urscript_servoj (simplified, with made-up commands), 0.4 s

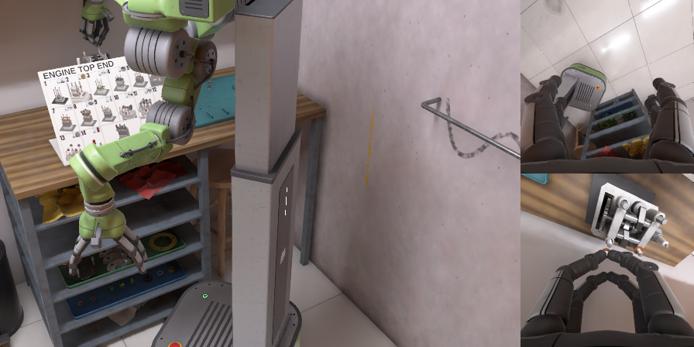R joints 22 52 27 32 43 -122 -54, 690 -443 1050, 20 -6 -98, 27 96 0, 0, tips 19 -8 147, 18 8 147, -18 6 145, -18 -6 145. L joints 87 -64 96 74 130 134 -115, 96 468 924, 0 0 -100, 93 37 0, 126, tips 18 74 147, 18 -74 147, -18 -74 147, -18 74 147. Torso joints 737. Base. Camera -506 1272 1782, 26 -80 -54, -95 -32 2
right: servoj([0.3917, 0.9111, 0.4697, 0.5499, 0.7588, -2.1329, -0.9445])
right: rq_move(254)
right: set_thumb([0.019, -0.008, 0.147])
right: set_index([0.018, 0.008, 0.147])
right: set_middle([-0.018, 0.006, 0.145])
right: set_ring([-0.018, -0.006, 0.145])
left: servoj([1.5222, -1.1205, 1.6805, 1.2882, 2.2733, 2.3467, -2.0127])
left: rq_move(0)
left: set_thumb([0.018, 0.074, 0.147])
left: set_index([0.018, -0.074, 0.147])
left: set_middle([-0.018, -0.074, 0.147])
left: set_ring([-0.018, 0.074, 0.147])
set_torso([0.737])
set_base([0.000, 0.000, 0.0000])

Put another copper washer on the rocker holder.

right: servoj([0.3839, 0.9190, 0.4620, 0.5459, 0.7524, -2.1226, -0.9427])
right: rq_move(255)
right: set_thumb([0.019, 0.002, 0.143])
right: set_index([0.018, -0.007, 0.140])
right: set_middle([-0.018, -0.005, 0.140])
right: set_ring([-0.018, 0.005, 0.140])
set_base([0.000, 0.000, -0.0003])
